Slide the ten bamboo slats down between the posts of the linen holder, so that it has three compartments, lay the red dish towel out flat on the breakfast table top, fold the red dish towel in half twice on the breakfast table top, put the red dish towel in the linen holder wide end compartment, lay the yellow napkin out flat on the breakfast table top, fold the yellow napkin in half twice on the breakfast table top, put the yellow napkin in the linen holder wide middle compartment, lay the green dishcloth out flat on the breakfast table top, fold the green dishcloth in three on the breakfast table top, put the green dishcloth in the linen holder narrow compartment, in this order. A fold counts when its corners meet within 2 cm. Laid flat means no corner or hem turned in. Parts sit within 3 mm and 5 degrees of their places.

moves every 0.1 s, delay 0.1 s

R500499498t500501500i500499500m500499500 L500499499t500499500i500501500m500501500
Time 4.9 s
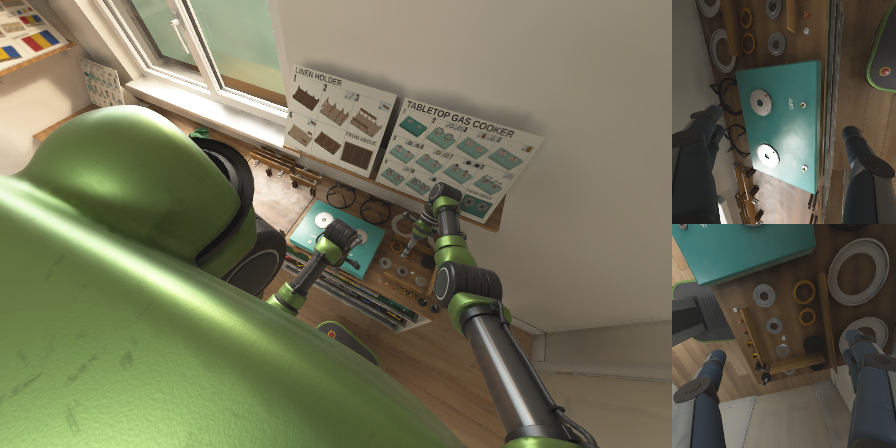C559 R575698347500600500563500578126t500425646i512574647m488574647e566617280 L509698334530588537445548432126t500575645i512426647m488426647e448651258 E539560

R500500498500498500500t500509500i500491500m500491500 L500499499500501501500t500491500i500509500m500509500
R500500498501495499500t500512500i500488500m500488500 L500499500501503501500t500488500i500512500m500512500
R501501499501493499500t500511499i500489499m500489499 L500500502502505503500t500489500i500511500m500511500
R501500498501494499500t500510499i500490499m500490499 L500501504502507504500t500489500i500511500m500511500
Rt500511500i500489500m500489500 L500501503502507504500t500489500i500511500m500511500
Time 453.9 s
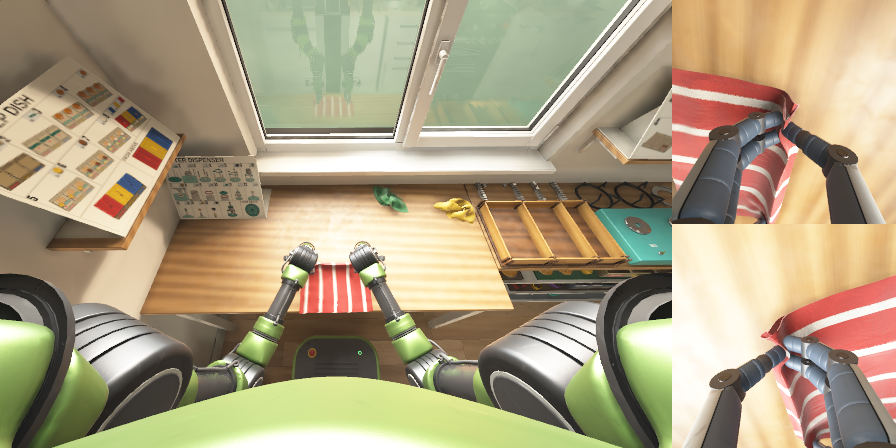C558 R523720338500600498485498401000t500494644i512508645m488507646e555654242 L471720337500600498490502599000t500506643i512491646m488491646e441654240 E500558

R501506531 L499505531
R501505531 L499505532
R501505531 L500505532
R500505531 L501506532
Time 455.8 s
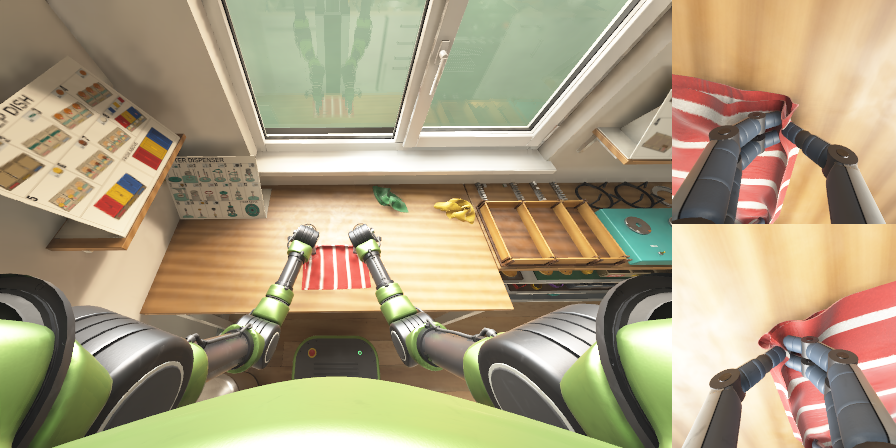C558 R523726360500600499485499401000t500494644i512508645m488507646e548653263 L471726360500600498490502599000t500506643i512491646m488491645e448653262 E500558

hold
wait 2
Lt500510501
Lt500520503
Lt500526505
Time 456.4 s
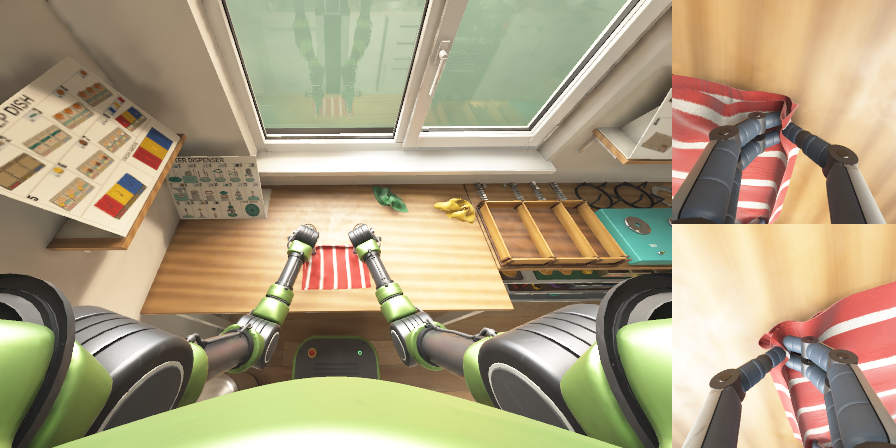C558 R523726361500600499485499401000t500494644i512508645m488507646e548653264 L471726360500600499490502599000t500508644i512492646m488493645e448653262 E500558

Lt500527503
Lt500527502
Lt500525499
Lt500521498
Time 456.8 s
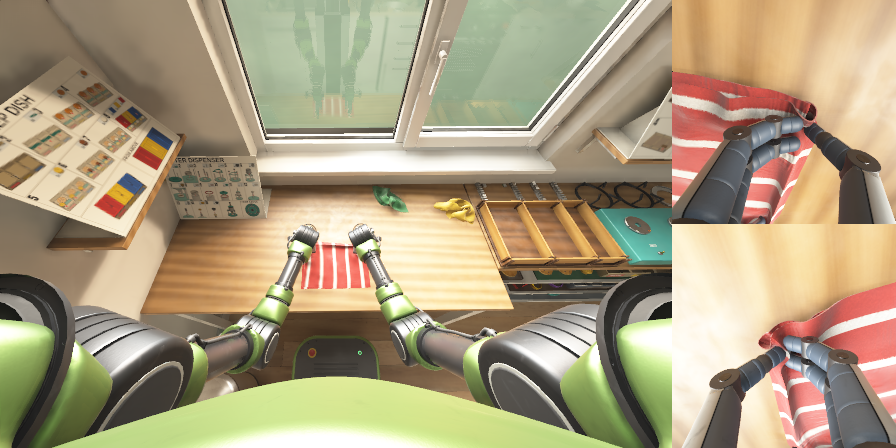C558 R523726361500600499485499401000t500494644i512508645m488507646e548653264 L471725360500600499490501599007t500535647i512510636m488511635e448653262 E500558

hold
Lt500508499
hold
hold
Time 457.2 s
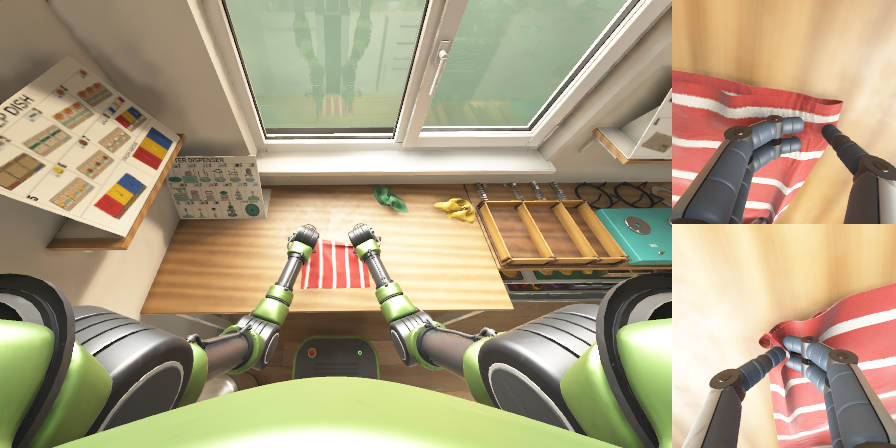C558 R523726361500600499485499401000t500494644i512508645m488507646e548652264 L471726360500600499490501600023t500552646i512511636m488512635e448653262 E500558

Rt500490501
Rt500480503
Rt500474505
Rt500473503
Rt500474501
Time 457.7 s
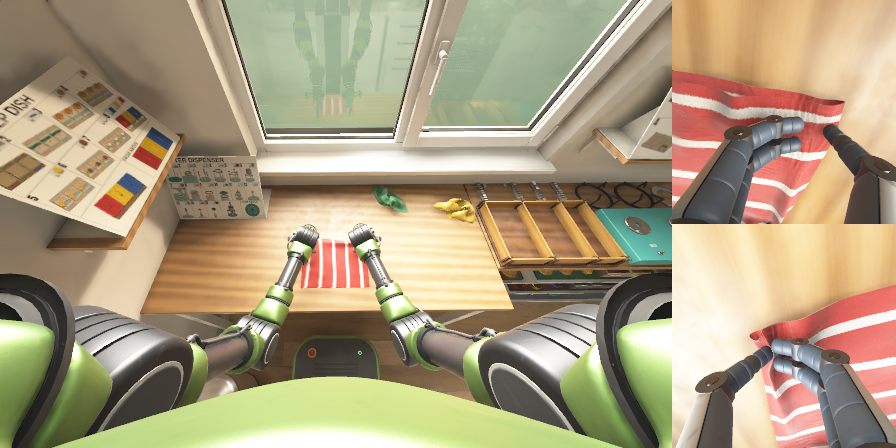C558 R523725361500600499485499401000t500477646i512494638m488492638e548653264 L471726360500600499490501600025t500553645i512511636m488512635e448653262 E500558

Rt500476499
Rt500481498
hold
hold
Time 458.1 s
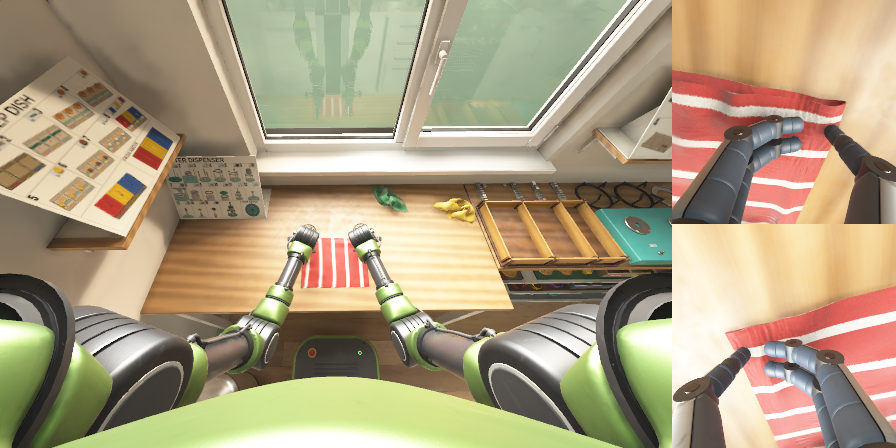C558 R523726361500600499485499401019t500451646i512489635m488486634e548653264 L471726360500600499490501599025t500554645i512511636m488512635e448653262 E500558

hold
hold
R501495499 L500495499
R501489499 L499489499
R500480499t500499500 L500480499
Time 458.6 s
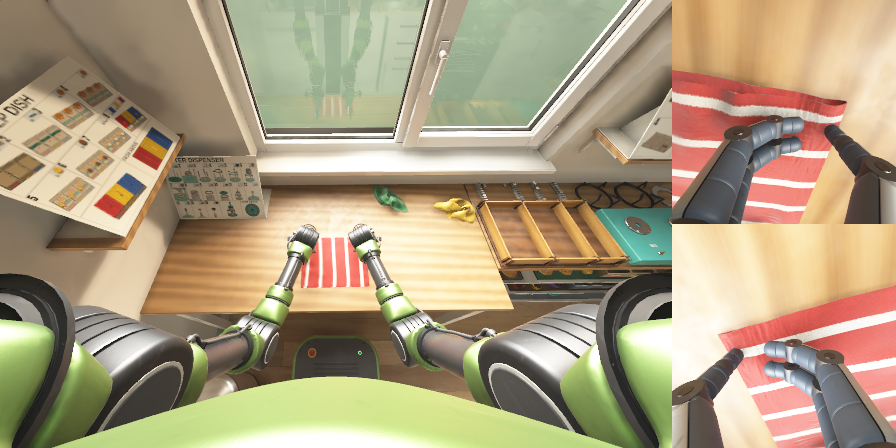C558 R523725361500600499485499401025t500445646i512489635m488486634e548653263 L471726360500600499490501599026t500554645i512511636m488512635e448653261 E500558

R499474498501500500500 L501474499500500500500
R499470497506499500500 L501470496506501500500
R500470497511498500500 L501470493511501500500
R501474498515498500500 L501474491515502500500
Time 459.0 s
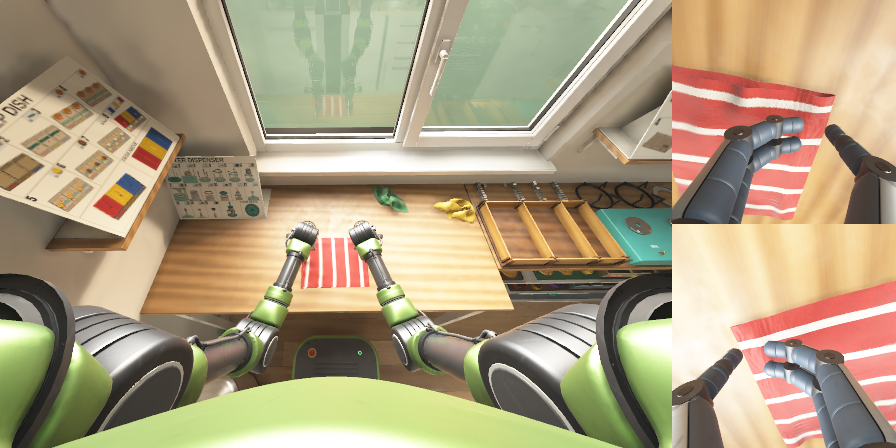C558 R523718360500600502486502401026t500445646i512489635m488486634e548653261 L471718359500600501490499599026t500555645i512511636m488512635e448653259 E500558

R501480499516498499500 L501478491516502501500
R502484500515497498500 L502483492515503501500
R502486501515497498500 L501486492515503501500
R503488500514496498500 L501488492515503501500
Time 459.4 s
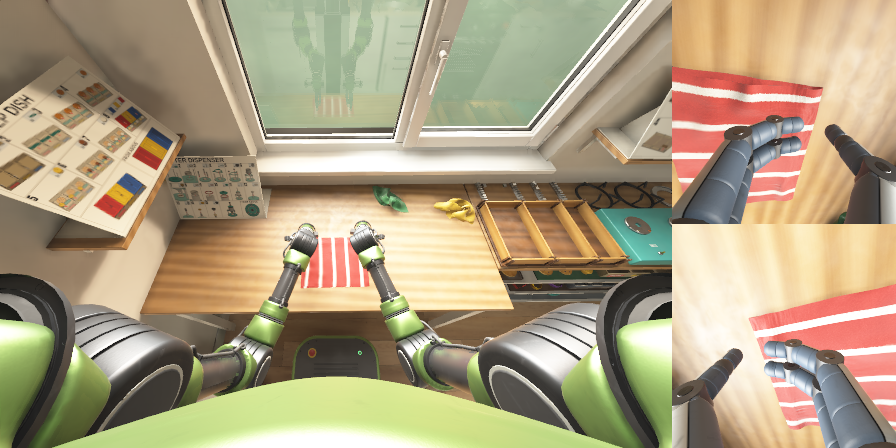C558 R524711361501598518489518402026t500445646i512489635m488486634e551654253 L471711357500598518492482598026t500555645i512511636m488512635e445654250 E500558

R503489500515496498500 L501489491515504501500
R504490500515495498500 L501489490515505501500
R504491500515495498500 L501489490515506501500
R503491500515494498500 L501490489515507502500
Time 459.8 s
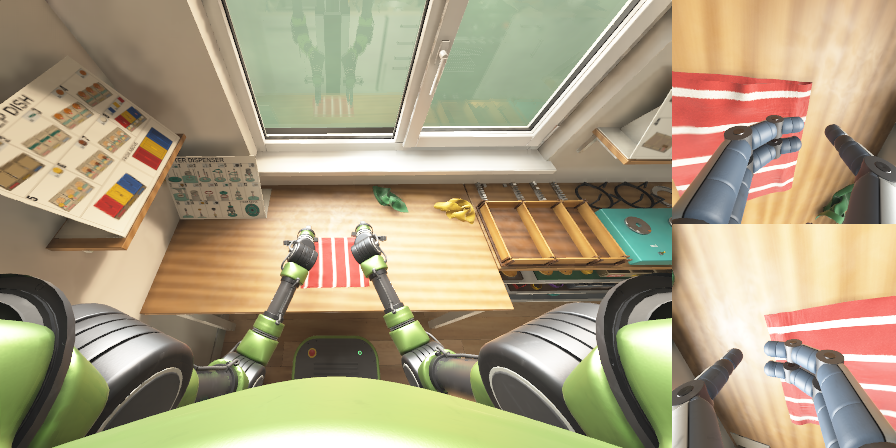C558 R525708361502594534494534406026t500445646i512489635m488486634e553654246 L471707355500594533497467594026t500555645i512511636m488512635e442654241 E500558

R503491500515493497500 L502490489515507502500
R502491499515492497500 L502491489514508502500
R501492500515491497500 L503492488514510502500
R501493500515490496500 L503493487514511502500
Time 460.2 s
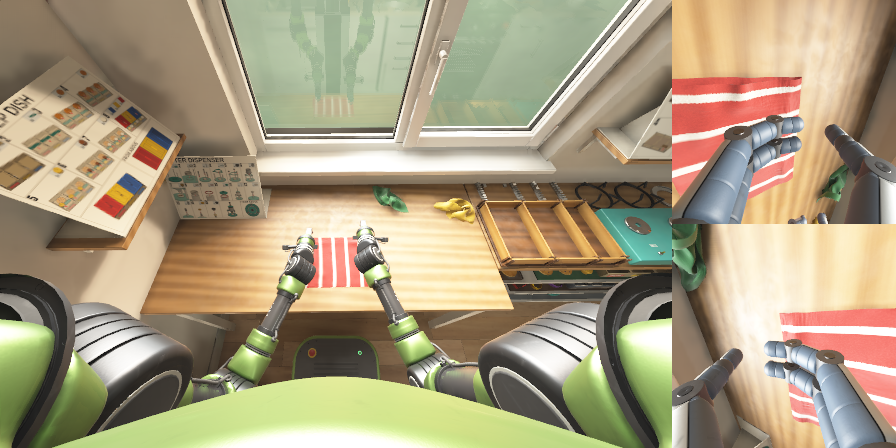C558 R525705362501587548502548413026t500445646i512489635m488486634e556654240 L472704353501588548505452588026t500555645i512511636m488512635e438653232 E500558

R500493501514489496500 L503493486514512502500
R500495500513487496500 L503494485513513501500
R499496500512486496500 L504496485511515501500
R498497500511485496500 L505498485510516501500
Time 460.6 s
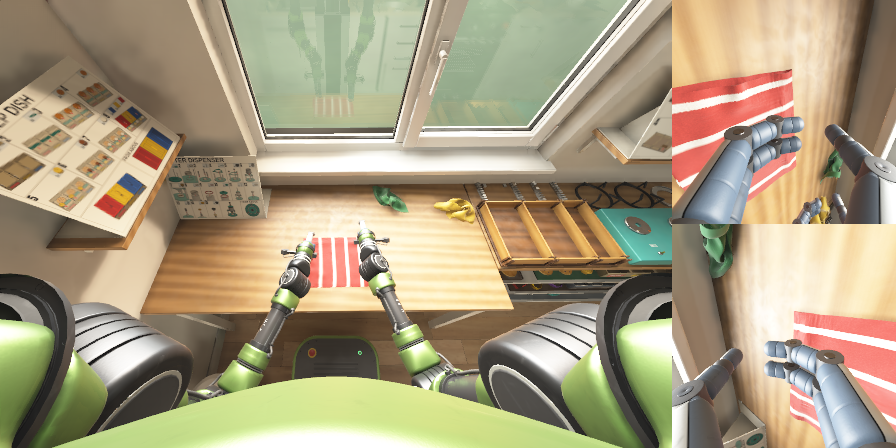C558 R525703363498579561514561422026t500445646i512489635m488486634e557654236 L473702349506580560517440578026t500555645i512511636m488512635e435652224 E500558

R497498500510484496500 L505499484509517502500
R496499501509483496500 L506500483507517502500
R494499503507482495500 L507500483506518502500
R493499503506481495500 L508501484504519502500
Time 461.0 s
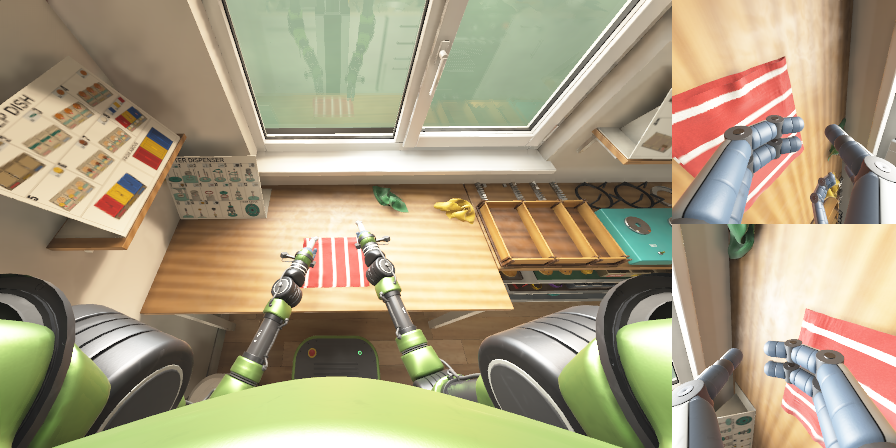C558 R524702364490572568530568433026t500445646i512489635m488486634e557654233 L475702344516574565532434568026t500555645i512511636m488512635e434650218 E500558

R491500503503480494500 L509501485502519503500
R490502501501479494500 L510503485500520504500
R488502501500479493500 L512502485498520505500
R488503502498479492500 L512503486497521506500
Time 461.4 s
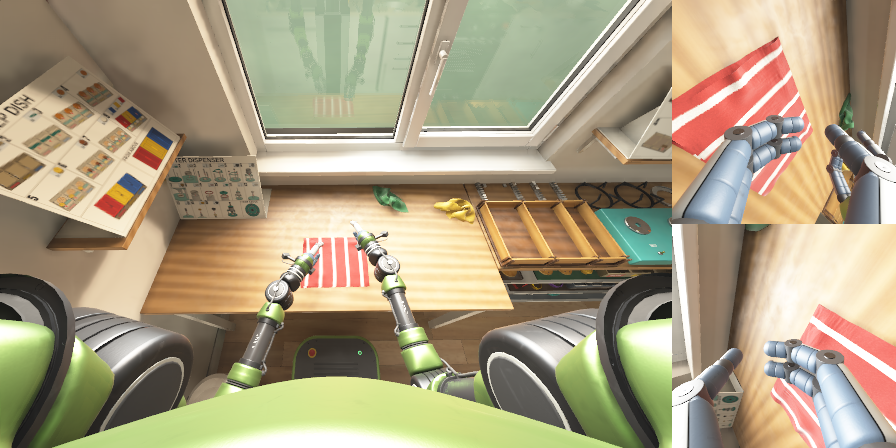C558 R521702365480571568548568444026t500445646i512489635m488486634e556654234 L478702340527573563547433558026t500555645i512511636m488512635e436649214 E500558

R486503503497479491500 L513503487495521506500
R486503504495478491500 L513503488494521507500
R486503504494478490500 L514502488493521508500
R485502504493479490500 L514502488492521510500
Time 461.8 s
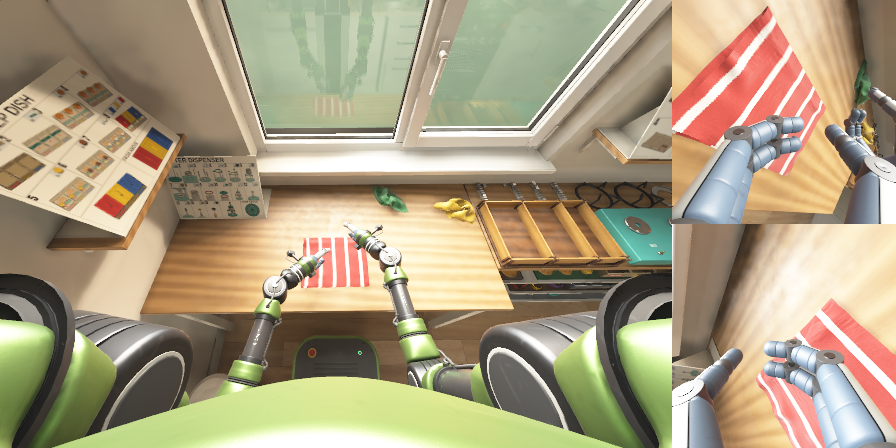C558 R516703366472575560566561455026t500445646i512489635m488486634e555654240 L483703336534578552564440548026t500555645i512511636m488512635e438649215 E500558

R485502503492480489500 L514503489491521510500
R484502503491481488500 L513504489491520511500
R484502504491481488500 L513504489491519512500
R483502504490482487500 L514503489491518513500
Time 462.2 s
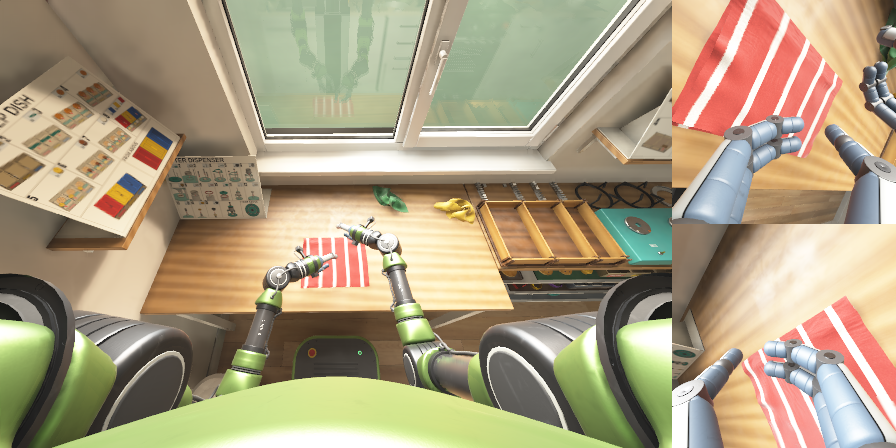C558 R511704367470583547581548467026t500445646i512489635m488486634e553654249 L487704332535586537580452537026t500555645i512511636m488512635e439651220 E500558

R483502503490483487500 L514502490491518513500
R484502502490485487500 L514501490491516513500
R484502501490486487500 L513500491492515513500
R485502502489487487500 L512501492492514513500
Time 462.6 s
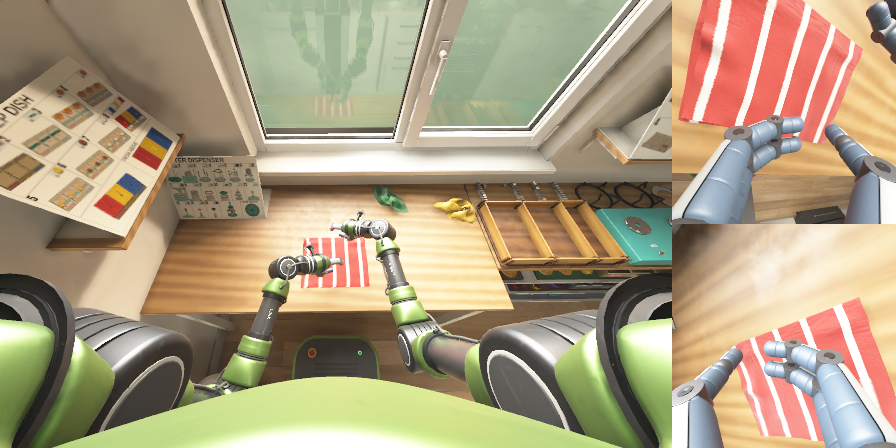C558 R506706367475591532592533478026t500445646i512489635m488486634e551653259 L491706328528594522591467524026t500555645i512511636m488512635e439653227 E500558

R486501502489488488500 L512501493492513513500
R487501503489489488500 L511502494492512512500
R488501502490490488500 L511501494493511512500
R488501502490491488500 L510501494493510512500
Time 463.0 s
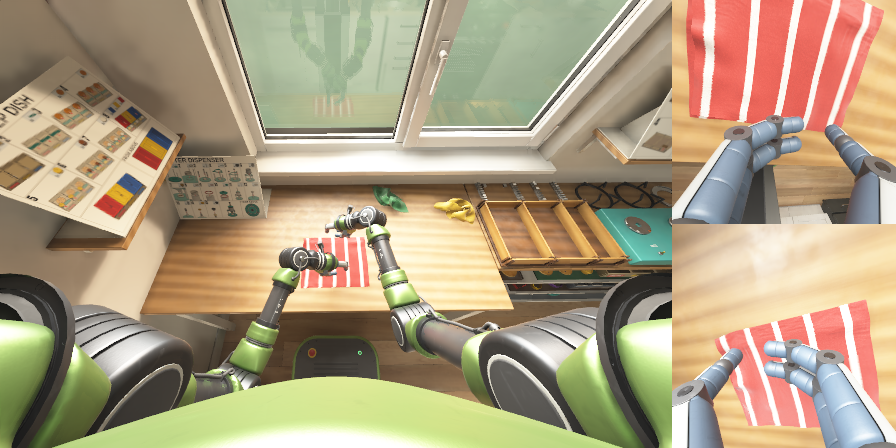C558 R502707368484597519598518488026t500445646i512489635m488486634e548651270 L495706326517598511598482513026t500555645i512511636m488512635e440654235 E500558

R488500501489492488500 L510500495494509512500
R488500501489492488500 L509501495494509512500
R489500501489493488500 L509501495494508511500
R492500501491494491500 L507501496496506508500
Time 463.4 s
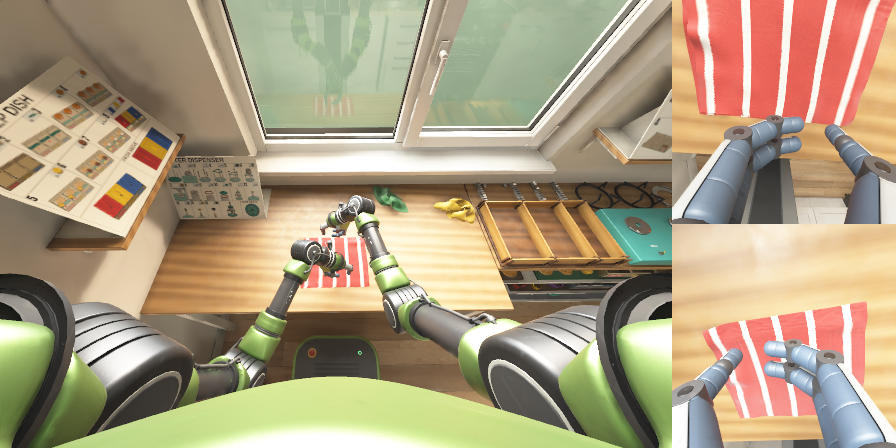C558 R498707368496600506600504496026t500445646i512489635m488486634e544647280 L497707324504600503600496504026t500555645i512511636m488512635e442654242 E500558

hold
L502499498499501502500
hold
hold
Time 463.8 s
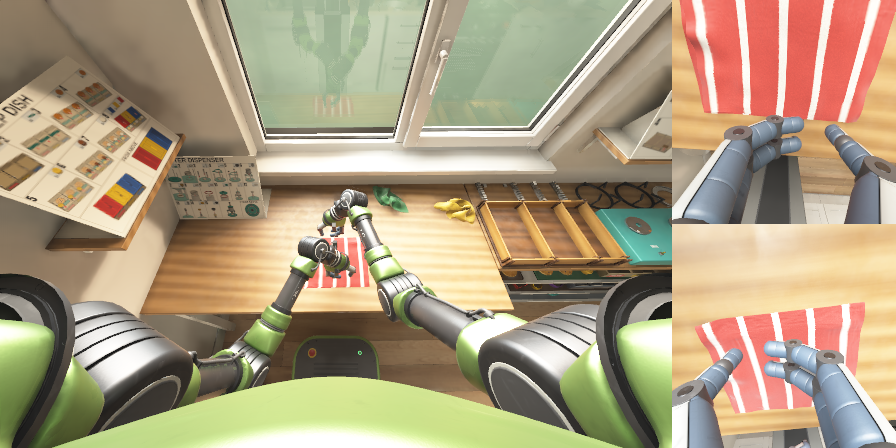C558 R497707368502600500600498500026t500445646i512489635m488486634e540644286 L499707323499600500600501500026t500555645i512511636m488512635e444654245 E500558

L500500499
R500501499t500515500i500540511m500539512 L499502499t500485500i500459511m500460512
R500505499t500511500i500550512m500556512 L499505499t500489500i500450511m500450512
R499510499m500549509 L499511499500499500500i500458508
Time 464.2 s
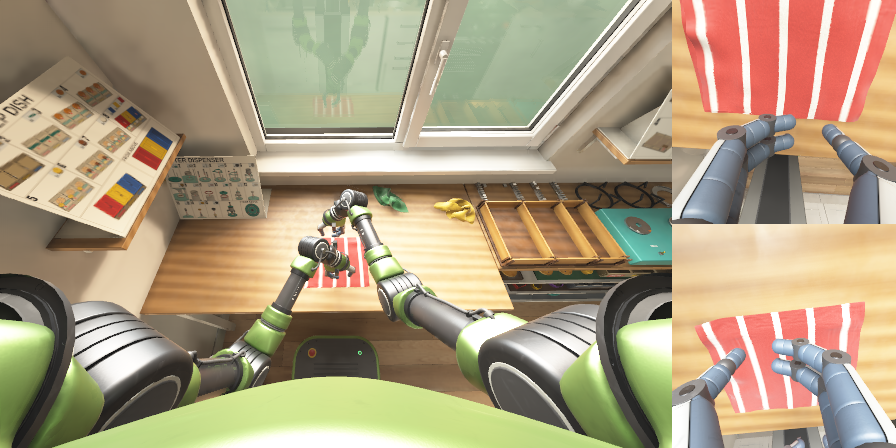C558 R497707369502600500600498500036t500452646i512507643m488504642e540644286 L499707323498600500600502500037t500548646i512492643m488494643e444654246 E500558

R498515499500499500500i500525502m500528502 L499516498i500475501m500473501
R498518498500498500500i500512500 L499521499500498500500
R498521498i500506499 L499522499
R499522499501498500500 L498523500500498499500
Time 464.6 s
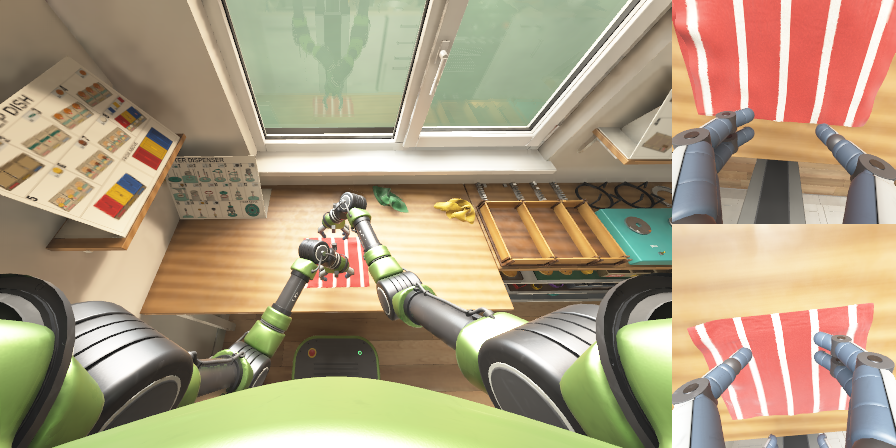C558 R496712368502600500600498501069t500456646i512541647m488542647e540643287 L498712323498600499600502501068t500544645i512459647m488458647e444654246 E500558

R499523499501498500500 L498522500501498499500m500499500
R499520499 L499521499
R499517499500498501500 L500517499501498500500
R499512499 L500512498
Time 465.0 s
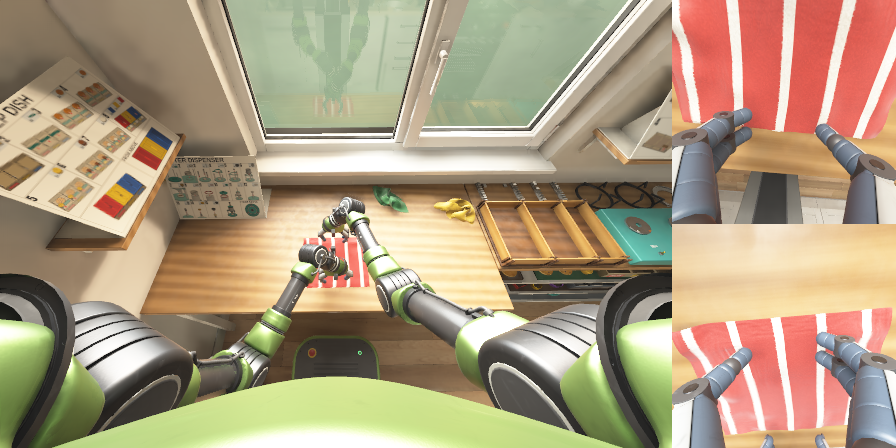C558 R496719368502600500600498503070t500456646i512543646m488542647e539643289 L498720323499600500600501503070t500544645i512457646m488457647e444654245 E500558

L500506499500499500500
L500503499
hold
hold
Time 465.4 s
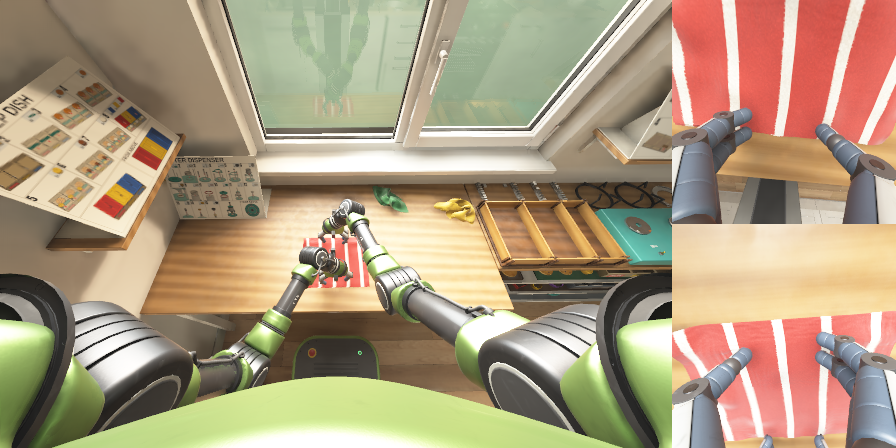C558 R496722368502600500600498504070t500456646i512543646m488542647e539642290 L498722323499600500600501504070t500544645i512457646m488457647e444654245 E500558

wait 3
R500501499 L500501499
R501503499 L500503500
R501507499 L500507500
R501509499 L501510501
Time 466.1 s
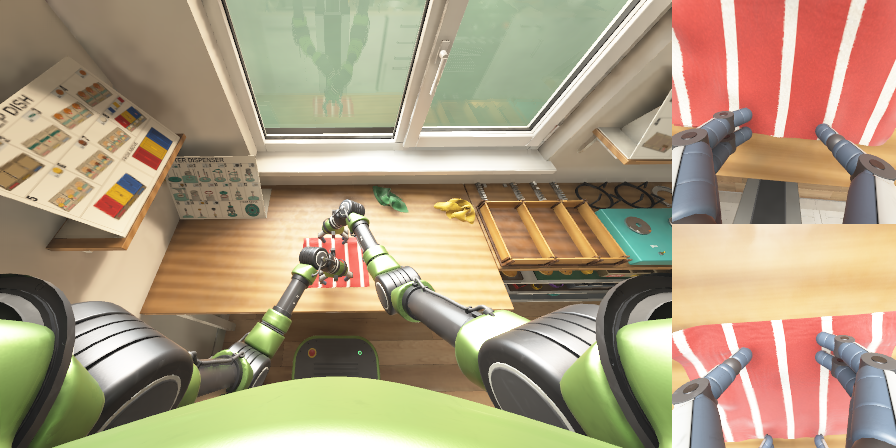C558 R496723368502600500600498504070t500456646i512543646m488542647e539642290 L498723323499600500600501504070t500544645i512457646m488457647e444654245 E500558

R500510499 L501510501
R500509499 L501508502
L500505501
hold
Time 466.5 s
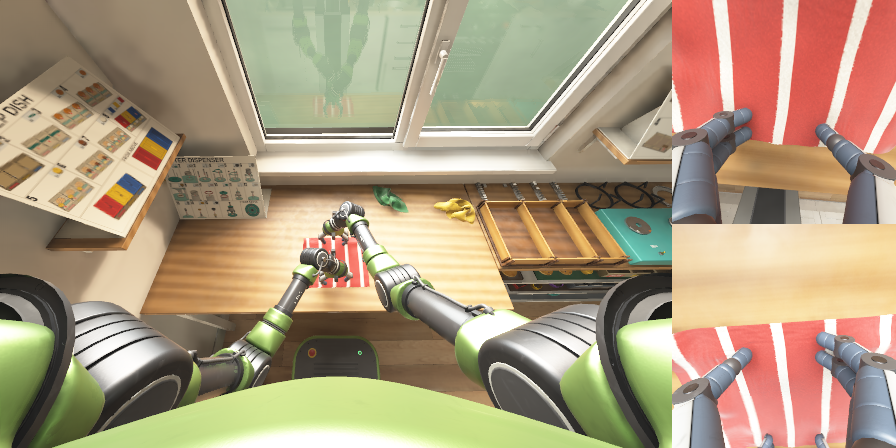C558 R496726368501600500600499504070t500456646i512543646m488542647e538641291 L498726324499600500600501504070t500544645i512457646m488457646e444654246 E500558

hold
R501502499500500499500
Rm500500499
hold
Li500499500
hold
Rt500505500i500495500m500495500 Lt500495500i500505500m500505500
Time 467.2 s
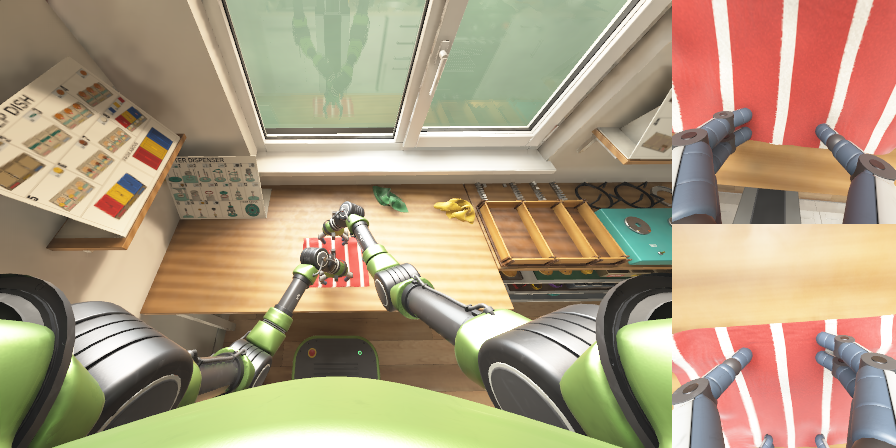C558 R496726369501600500600499504070t500456645i512543646m488543646e538641292 L498726324499600500600501504070t500544645i512457646m488457646e444654247 E500558

L500502500
R501502498t500505500i500495500m500495500 Lt500495500i500505500m500505500
Rt500505500i500495500m500495500 Lt500495500i500505500m500505500
Rt500505500i500495500m500495500 Lt500495500i500505500m500505500
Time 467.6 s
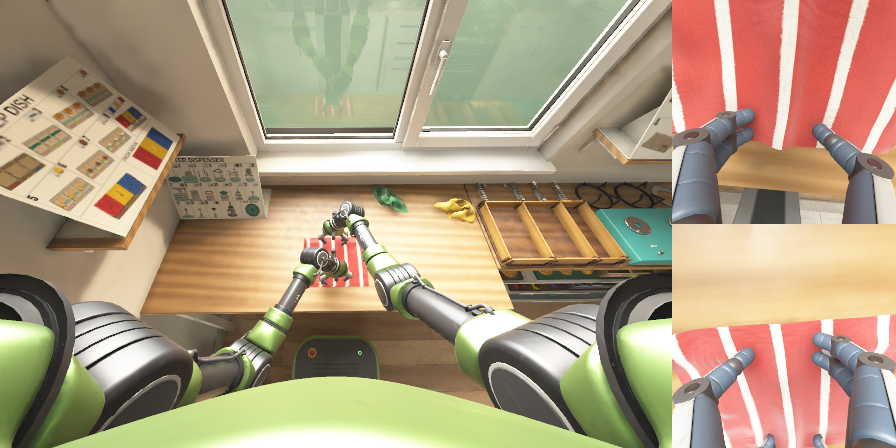C558 R496726369501600500600499504062t500459645i512539646m488538646e539641292 L498726325499600500600501504063t500540645i512461646m488460646e445654247 E500558

Rt500505500i500495500m500495500 Lt500495500i500505500
Rt500505500i500495500m500495500 Lt500495500i500505500m500505501
Rt500505500i500495500m500495500 Lt500495500i500505500m500505501
Rt500505500i500495500m500496500 Lt500495500i500505500
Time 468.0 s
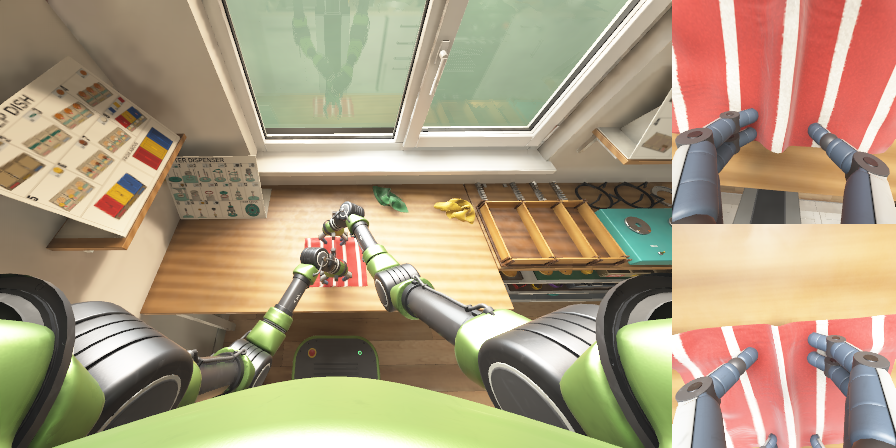C558 R496726369501600500600499504053t500463645i512533647m488532646e538641292 L498726325499600500600501504054t500535645i512464646m488463646e445654247 E500558

Rt500505500i500495500m500496500 Lt500495500i500505500m500505500
Rt500505500i500495500m500496500 Lt500495500i500505500m500505500
Ri500495500m500496500 Lt500495500i500505500m500505500
Rt500504500i500495500m500496500 Lt500495500i500505500m500505500
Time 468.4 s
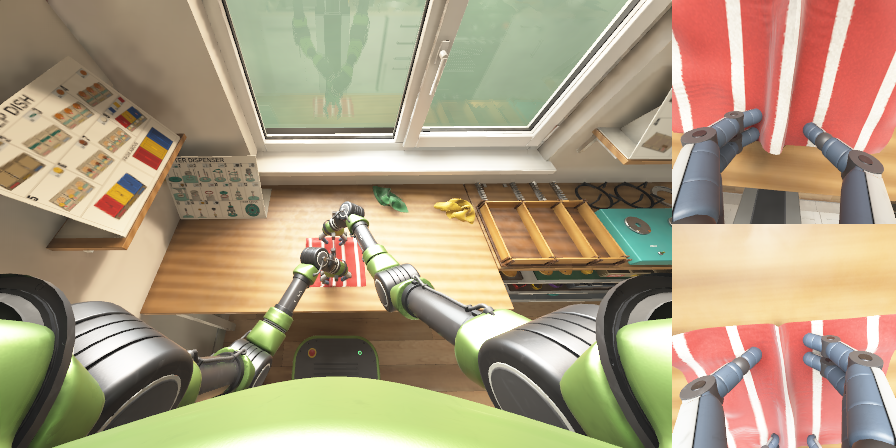C558 R496726369501600500600498504044t500467645i512528647m488528646e538641292 L498726325499600500600501504045t500529645i512469647m488466646e445654247 E500558

Rt500504500i500495500m500496500 Lt500495500i500505500m500505500
R501502498t500504500i500495500m500496500 Lt500495500i500505500
Rt500504500i500495500m500496500 Lt500495500i500505500m500504500
Rt500504500i500495500m500496500 Lt500495500i500505500m500504500
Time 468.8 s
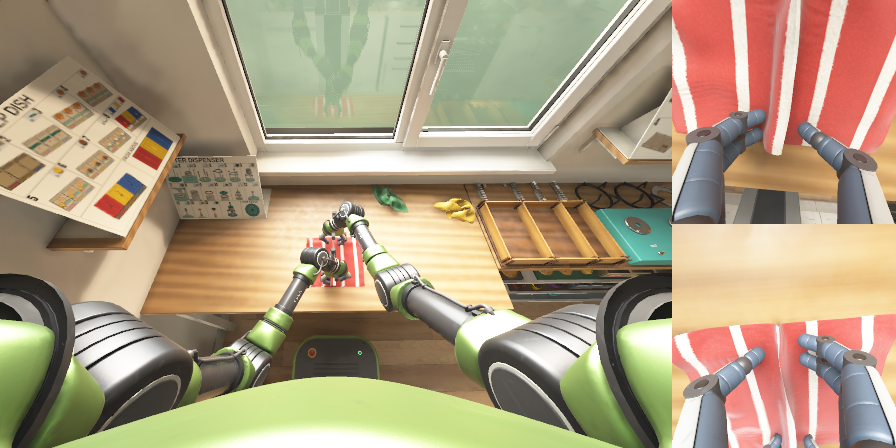C558 R496726369502600500600498504035t500470645i512523647m488523646e538641292 L498726325499600500600501504035t500523645i512473647m488470646e445654247 E500558

Rt500504500i500495500m500496500 Lt500495500i500505500m500504500
Rt500504500i500495500m500496500 Lt500495500i500505500m500504501
Rt500504500i500495500m500496500 Lt500495500i500505500m500504501
Rt500504501i500495500m500496501 Lt500495500i500505500m500504500
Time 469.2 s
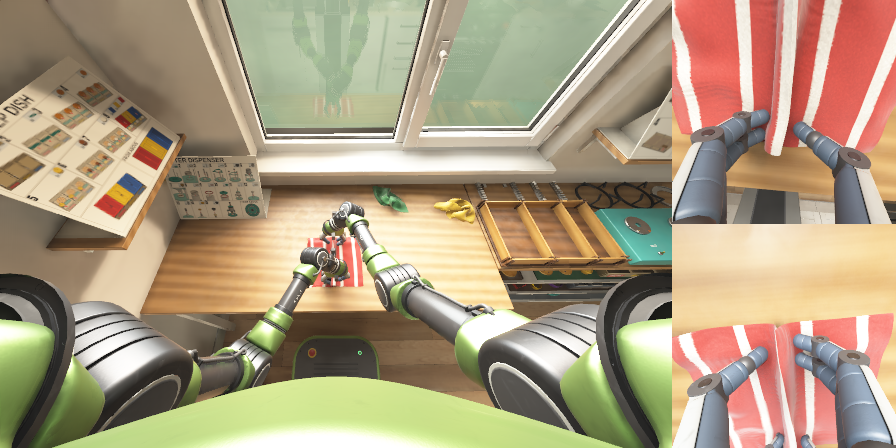C558 R496726369502600500600498504027t500474645i512518647m488518646e538641292 L498726325499600500600501504027t500519646i512476647m488472646e445654247 E500558

Rt500504501i500495500m500496501 L500503498t500494500i500505500m500505500
Rt500504500i500495500m500495500 Lt500494500i500505500m500505500
Rt500505500i500495500m500494500 Lt500498499i500505500m500505500
Rt500505500i500495500m500494500 Li500506500m500505500
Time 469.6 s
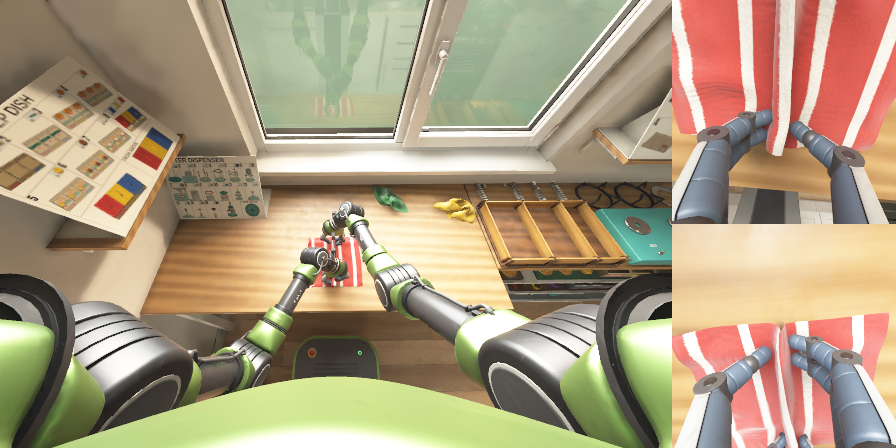C558 R496726369502600500600498504018t500478645i512512647m488514647e538641292 L498726325499600500600501504020t500515646i512481647m488475647e445654247 E500558

Rt500505500i500495500m500495500 Li500506500m500505500
Rt500505500i500494500m500494500 Li500506500m500505500
Rt500505500i500494500m500494500 Li500506500m500505500
Rt500504500i500494500m500494500 Li500506499m500505500
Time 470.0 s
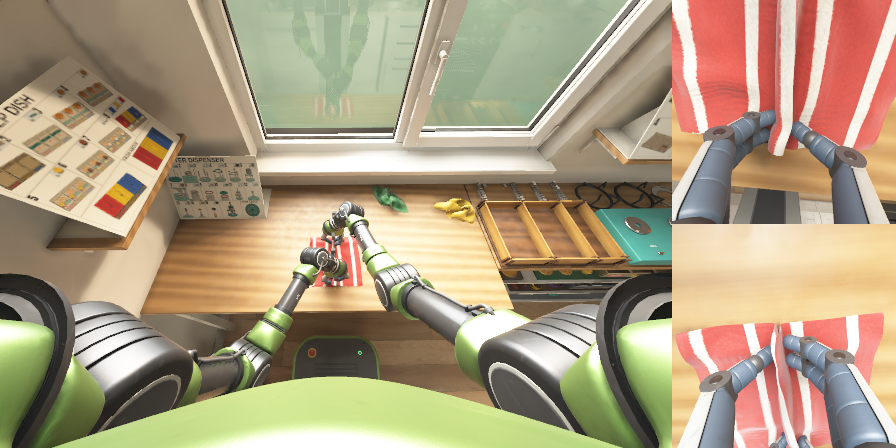C558 R496726369502600500600498504006t500484645i512506647m488507647e539641292 L498726325499600500600501504017t500515645i512485647m488478647e445654247 E500558

Rt500505500i500494500m500494500 Li500507499m500505500
Rt500503500 Lm500505500
Rt500512495i500490495m500490495 Li500506500m500505500
Rt500524488i500481490m500481490 Li500506500m500505500
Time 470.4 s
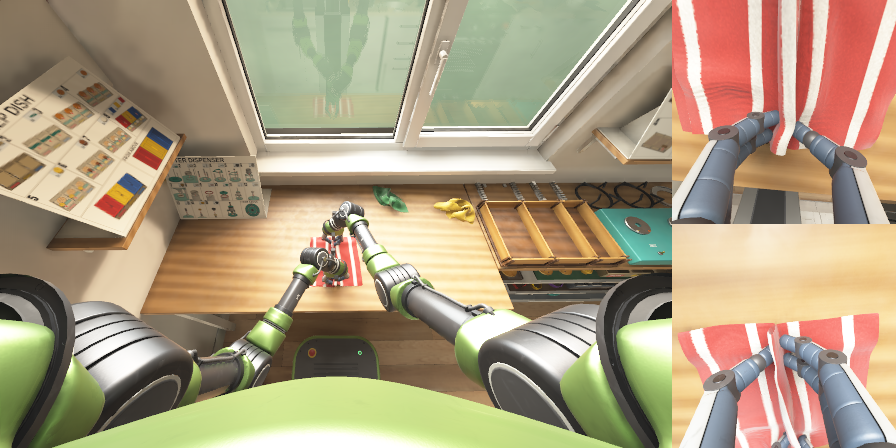C558 R496725369502600501600498504001t500485646i512503648m488504648e538641292 L498726325499600500600501504013t500516646i512489647m488481647e445654248 E500558

Rt500532481i500475485m500475485 Lt500499500i500501499m500506500
Rt500530482m500476486 Li500500499m500506500
Lt500499500m500506500
Lt500494498i500506498m500505498
Lt500482492i500515494m500513494
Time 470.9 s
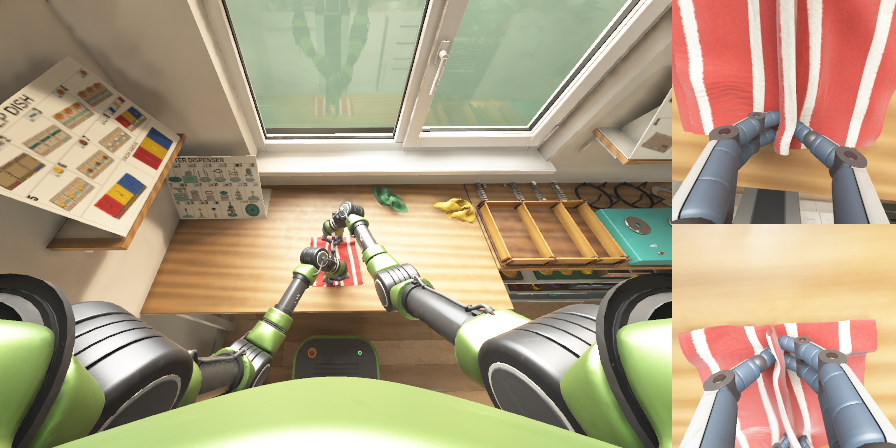C558 R496726369502600500600498504000t500487645i512502647m488502646e538641292 L498726325499600500600501504012t500516646i512489647m488485647e445654247 E500558

Lt500473485i500523489m500520490
Lt500472484i500524488m500521490
Li500522488
hold
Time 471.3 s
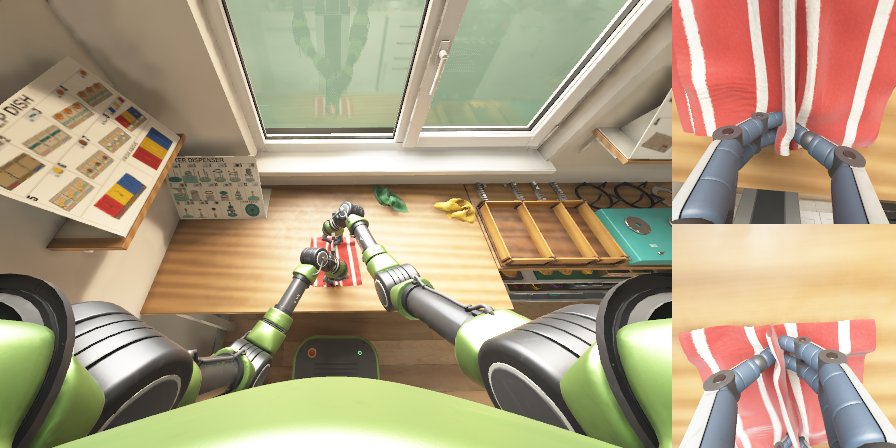C558 R496726369502600500600498504000t500487645i512502647m488502646e538641292 L498726325499600500600501504004t500511643i512493646m488487646e444654247 E500558

Lt500477487
Lt500479488i500521489
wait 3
R500498499 L499497498
R498493499 L497492497
R496485499 L496485497
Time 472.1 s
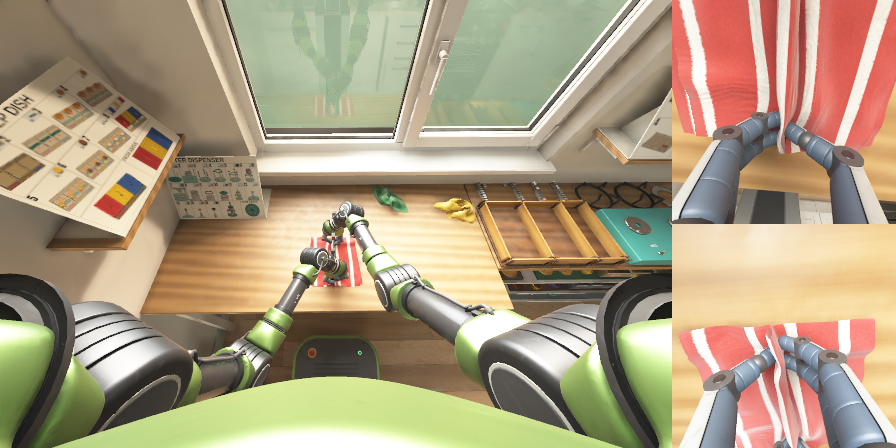C558 R496726368502600500600498504000t500487645i512502647m488502646e538641292 L498726325499600500600501504000t500508642i512493646m488490645e444654247 E500558

R494477500 L494479497
R493472499 L494475498
R492471499t500529483 L493473498
R492471499 L493472498
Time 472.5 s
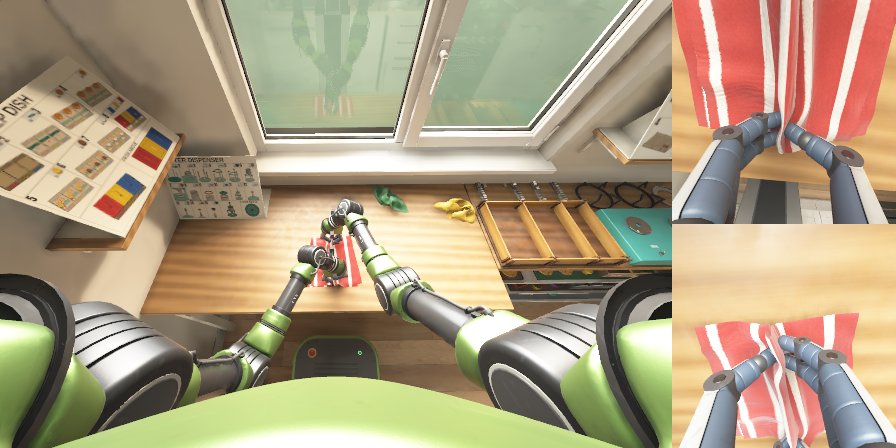C558 R494720368502600500600498504000t500487645i512502647m488502646e538642289 L496720324499600500600501504000t500508642i512493646m488490645e444654245 E500558

R492472499 L492472498
R491473499 L490473498
R490474500 L488473499
R488474500 L486474498
